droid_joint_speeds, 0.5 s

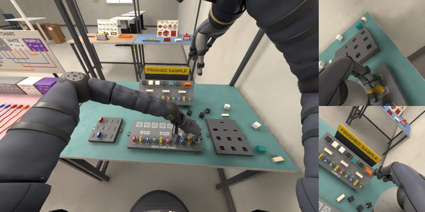R joints 105 33 -59 106 -104 112 -115, 494 -123 399, 0 0 -100, 100 0 0, 96, tips 15 -12 123, 21 106 124, 4 106 125, -13 107 122, -28 104 102. L joints 96 7 -111 101 92 -30 -1, 387 -149 60, 0 -3 -100, 5 100 -3, 5, tips 14 -36 124, 24 -56 125, 6 -56 125, -10 -43 56, -22 -42 51. Torso joints 690. Base. Head 0 45. Camera 131 0 554, 71 0 -71, 0 -100 0

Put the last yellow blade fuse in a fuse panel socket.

[0.00, 0.00, 0.00, 0.00, 0.00, 0.00, 0.00, 0.00, 0.000, 0.000, 0.000, 0.000, 0.000, 0.000, 0.000, 0.000, 0.000, 0.000, 0.000, 0.000, 0.000, 0.000, 0.000, 0.00, -0.01, -0.01, 0.00, -0.03, 0.00, 0.05, 1.00, 0.000, 0.000, 0.000, 0.000, 0.000, 0.000, 0.000, 0.000, 0.000, 0.000, 0.000, 0.000, 0.000, 0.000, 0.000, 0.000, 0.000, 0.000, 0.000, 0.00, 0.00]
